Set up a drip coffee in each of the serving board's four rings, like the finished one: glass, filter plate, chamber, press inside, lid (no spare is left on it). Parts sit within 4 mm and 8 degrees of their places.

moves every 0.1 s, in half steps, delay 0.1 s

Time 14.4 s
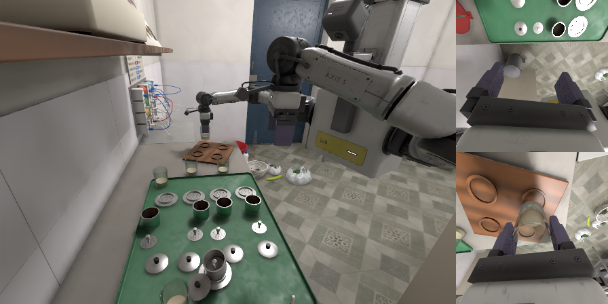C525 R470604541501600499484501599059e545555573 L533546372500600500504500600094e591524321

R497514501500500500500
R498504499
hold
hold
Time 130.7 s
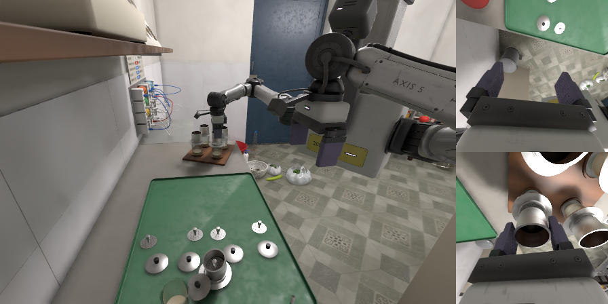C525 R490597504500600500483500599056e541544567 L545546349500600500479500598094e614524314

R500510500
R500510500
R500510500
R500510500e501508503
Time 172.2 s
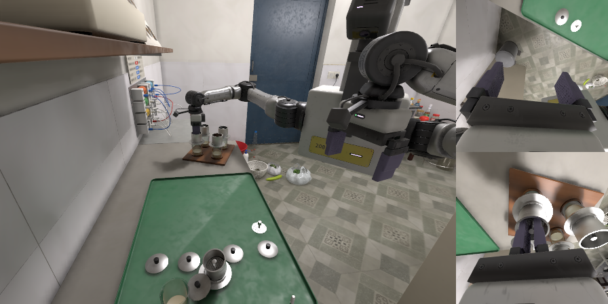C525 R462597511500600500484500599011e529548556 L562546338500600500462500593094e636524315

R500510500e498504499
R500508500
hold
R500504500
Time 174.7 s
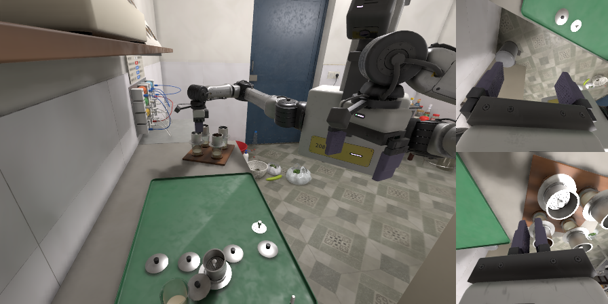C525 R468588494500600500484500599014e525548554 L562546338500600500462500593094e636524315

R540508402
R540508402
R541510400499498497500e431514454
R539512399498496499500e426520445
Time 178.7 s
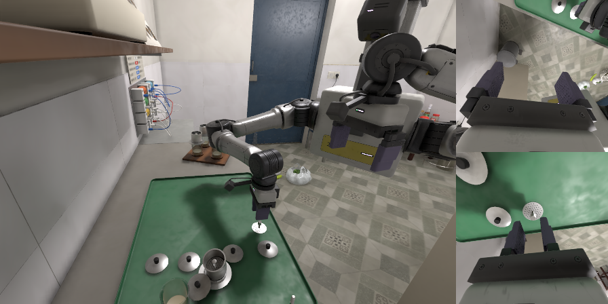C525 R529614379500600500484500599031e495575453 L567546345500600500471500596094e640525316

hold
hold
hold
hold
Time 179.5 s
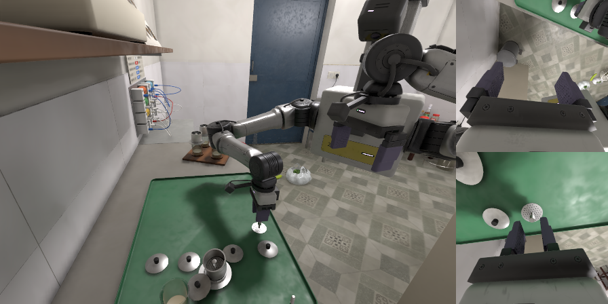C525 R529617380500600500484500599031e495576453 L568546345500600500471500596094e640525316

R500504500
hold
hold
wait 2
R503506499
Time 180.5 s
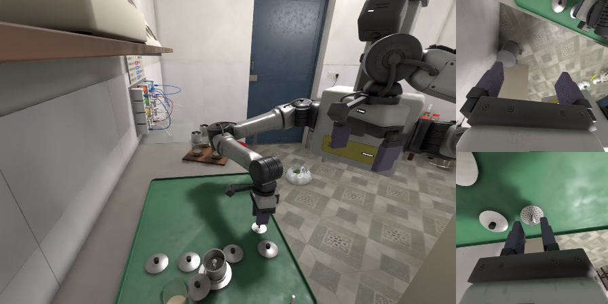C525 R530620380500600500484500599031e495577454 L568546346500600500471500596094e640525316

R500514500
R500514500
R500514500500500500488
R500512500
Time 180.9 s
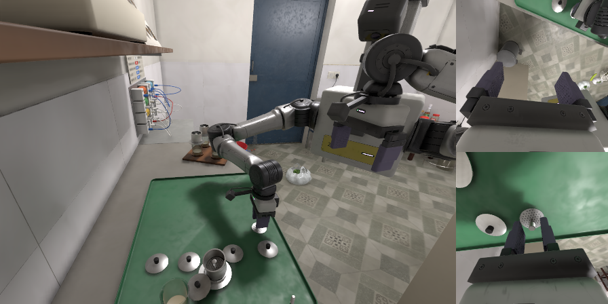C525 R530624380500600500484500599031e495579454 L568546346500600500471500596094e640525316

R498508499
hold
hold
R500500500500500500482
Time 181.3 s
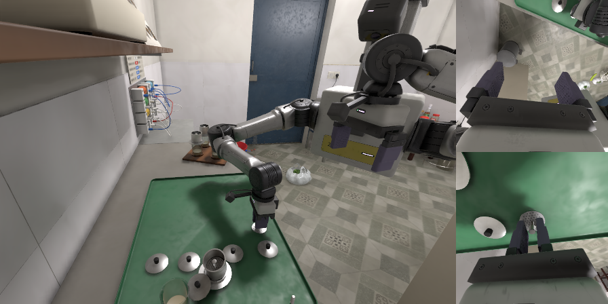C525 R530625379500600500484500599019e496580454 L568546346500600500471500596094e640525316

hold
hold
hold
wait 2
R501480503
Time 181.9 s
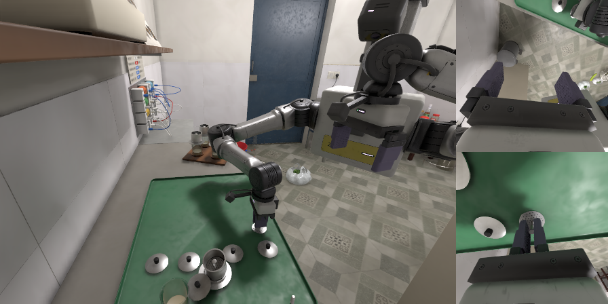C525 R530625379500600500484500599011e496580454 L568546345500600500471500596094e640525316

R500460504
R493448515
R489446530
R486448551
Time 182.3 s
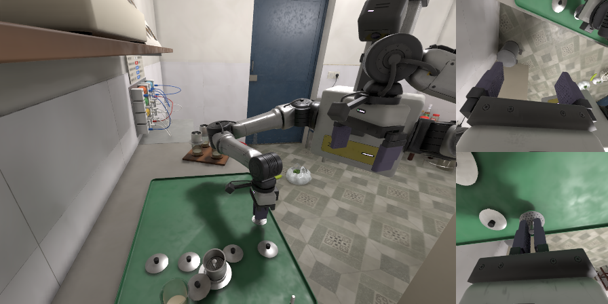C525 R529616382500600500484500599011e494576455 L568546345500600500471500596094e640525316

R480452568
R475454581
R470454592
R468458600
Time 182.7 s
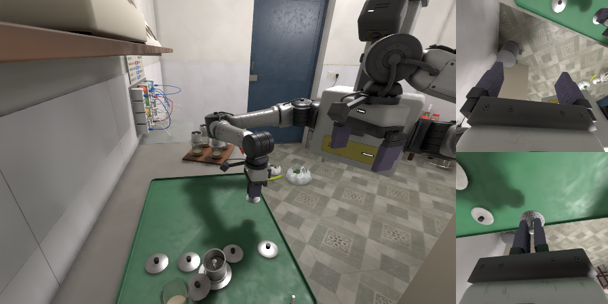C525 R524606397500600499484501599011e491570469 L568546345500600500471500596094e640525316

R468462604
R468466604
R469468602
R469470602
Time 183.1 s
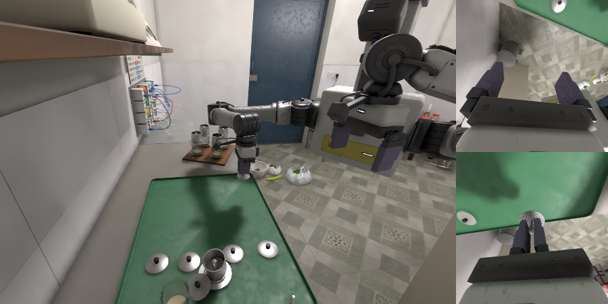C525 R517597419500600499484501599011e491565493 L568546346500600500471500596094e640525316

R468470606
R468474606
R468480604
R468480604
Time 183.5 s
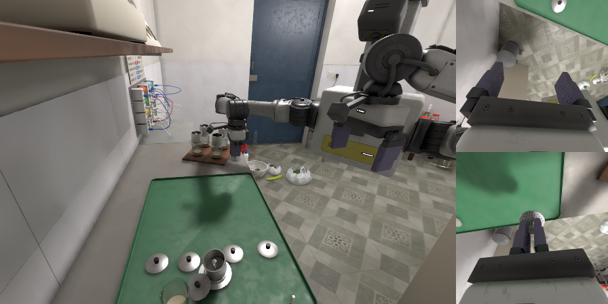C525 R510591442500600499484501599011e499559519 L568546346500600500471500596094e640525316

R466478605
R466478605
R467480603e578486579
R467480603e580492571
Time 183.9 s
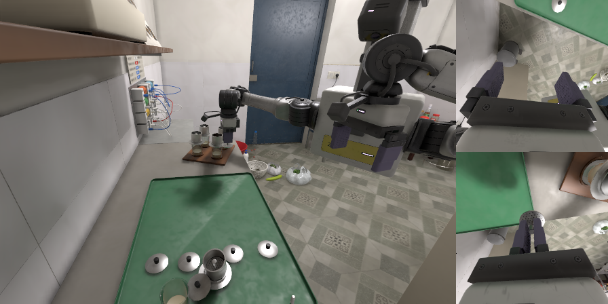C525 R502587465500600500484501599011e516553542 L568546346500600500471500596094e640525316

R468480606
R468484606
R468488604
R471496594
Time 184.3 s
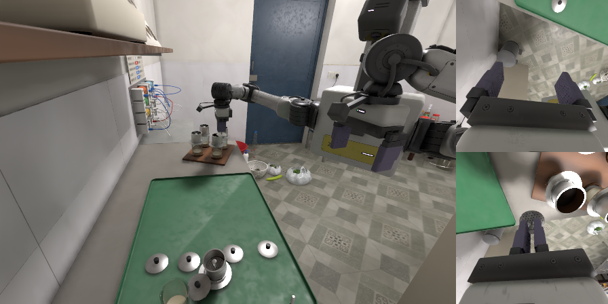C525 R495583485500600499484501599011e533551556 L568546346500600500471500596094e640525316

R475504579
R482516554
R490524528e515508507
R495520511e505506502
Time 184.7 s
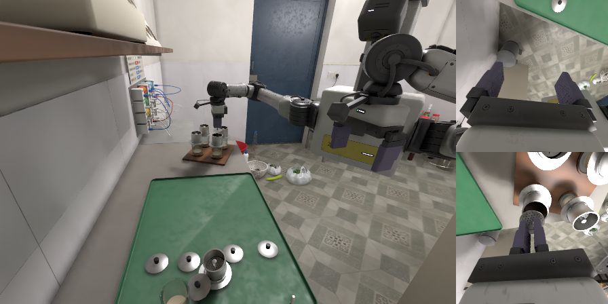C525 R490585503500600500484500599011e544549562 L568546346500600500471500596094e640525316

R499512502e502504501
R500506500
hold
hold
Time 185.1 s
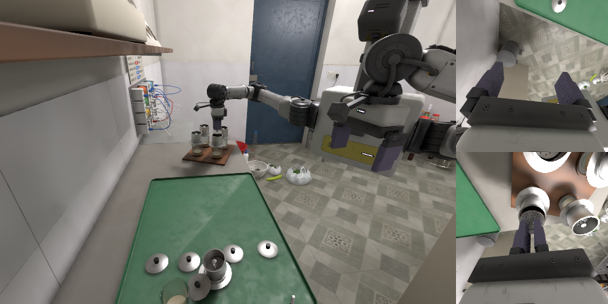C525 R489587504500600500484500599011e545550563 L568546345500600500471500596094e640525316

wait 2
R500502500
R500508500
R500510500
R502510501
R502512501
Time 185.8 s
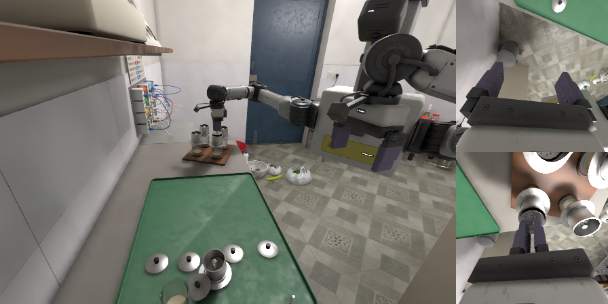C525 R489589504500600500484500599011e545550563 L568546345500600500471500596094e640525316

R500512500
R500512500
R500512500
R500512500
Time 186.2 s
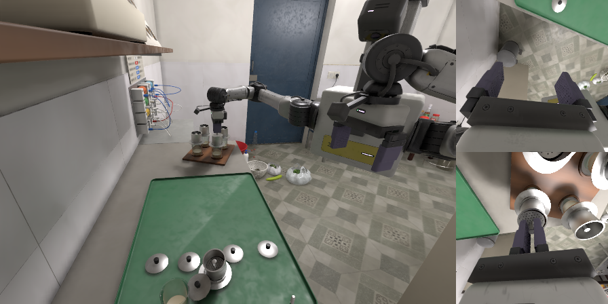C525 R490591504500600500484500599011e545550563 L568546345500600500471500596094e640525316

R500510500
R500510500
R500510500
R500512500
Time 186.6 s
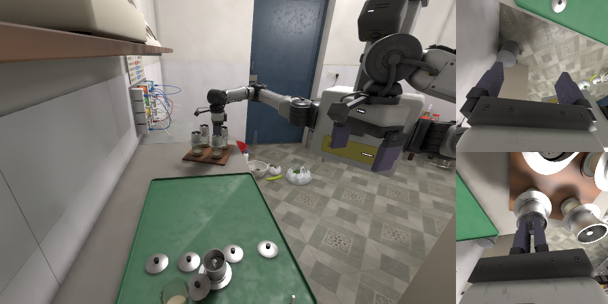C525 R490594504500600500484500599011e546550563 L568546346500600500471500596094e640525316

R500512500
R500512500
R500510500
R500510500
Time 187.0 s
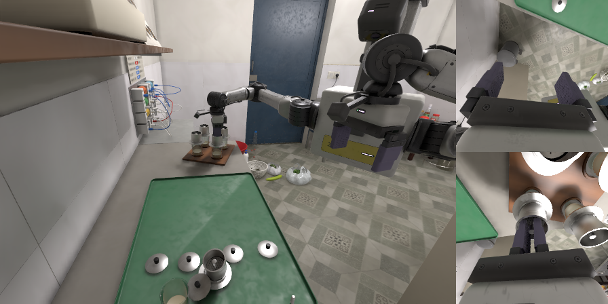C525 R490596504500600500484500599011e546550563 L568546345500600500471500596094e640525316

R498512499
R498512499
R500510500
R500508500
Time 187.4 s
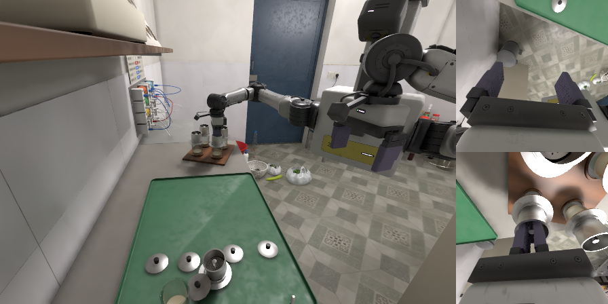C525 R489599504500600500484500599011e545550563 L568546345500600500471500596094e640525316

hold
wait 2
R502502501500500500515
R502502501500500500503
hold
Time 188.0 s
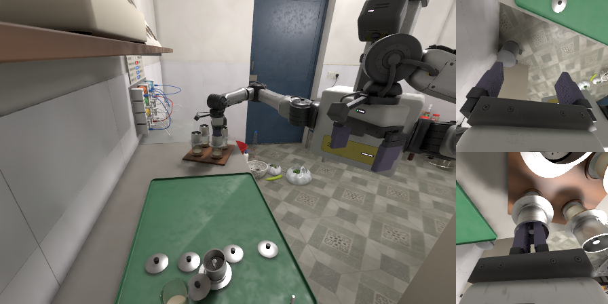C525 R489599504500600500484500599011e545550563 L568546345500600500471500596094e640525316

hold
hold
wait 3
R500494500
R500488500
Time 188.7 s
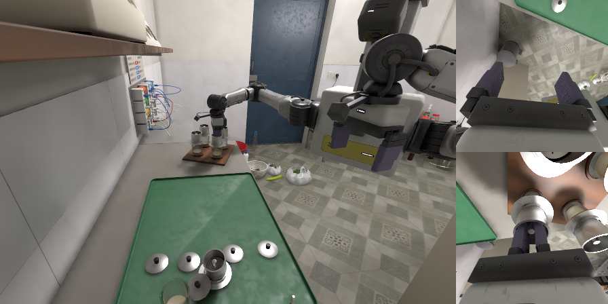C525 R489599504500600500484500599014e545550563 L568546345500600500471500596094e640525316

R500482500
R500474500
R501466498
R500462491e491504496
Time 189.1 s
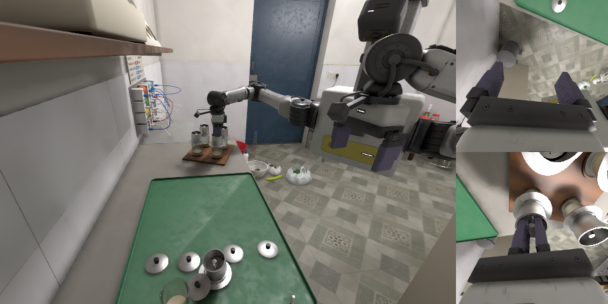C525 R489594504500600500484500599014e546549563 L568546346500600500471500596094e640525316

R502468470e476506489
R504480447500498500500e462506483
R507492420e444504473
R509500401500498500517e428508461
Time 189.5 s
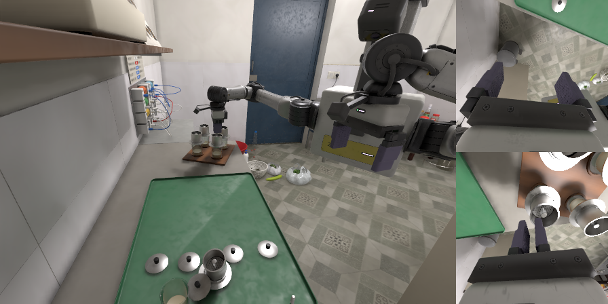C525 R490589496500600500483500599014e541550561 L568546346500600500471500596094e640525316

R512504391500496500500e416510447
R513508388500494500500e413512439
R513512388500494500500
R511512389498494499500
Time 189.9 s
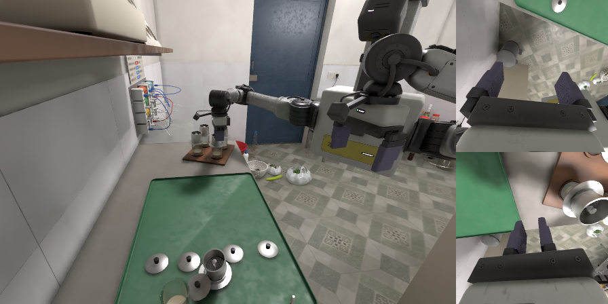C525 R493590472500600500480500598029e524552550 L568546346500600500471500596094e640525316

R510514390498492499500
R512516391500492500500
R513516389500492500500
R513516389498490499500
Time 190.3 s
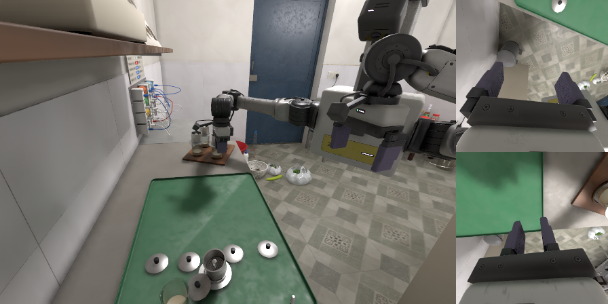C525 R496593448500600500475500597031e506556531 L568546346500600500471500596094e640525316

R513518389498490499500
R513520389500490500500
R513522389499490502500e463516387
R512524391499490502500
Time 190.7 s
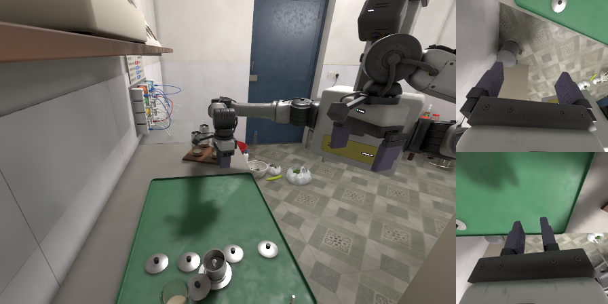C525 R499597423501600500468500595031e494562507 L568546346500600500471500596094e640525316

R511522393498490499500
R511520393498492499500
R512518391499492502500
R512518391499492502500
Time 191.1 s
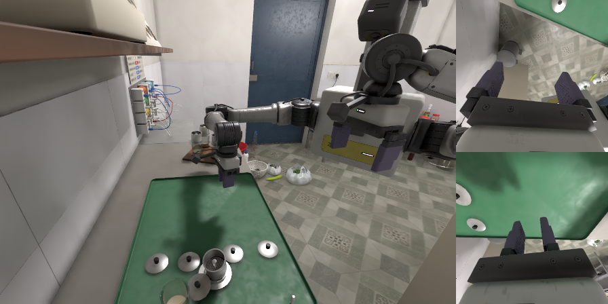C525 R502602400501600500461500592031e490565483 L568546346500600500471500596094e640525316

R511522393498492499500
R508526394498494499500
R511528393499496502500
R513530394499496502500
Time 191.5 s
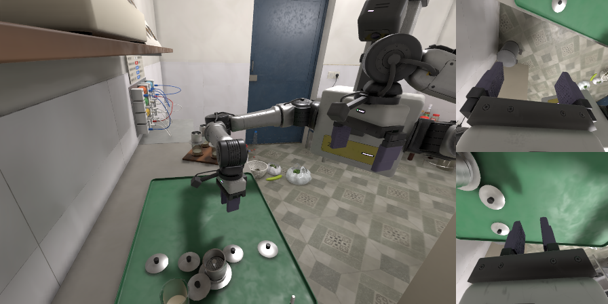C525 R505607376501600500457500590031e492568459 L568546346500600500471500596094e640525316

R510534404
R507536420
R503536449
R498534475
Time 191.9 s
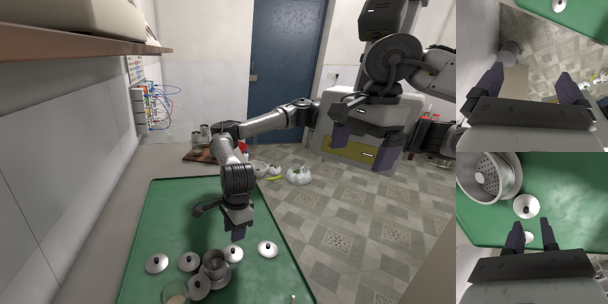C525 R508614356500600500455500589031e499571439 L568546345500600500471500596094e640525316

R494524493
R496514500
R497506501
hold
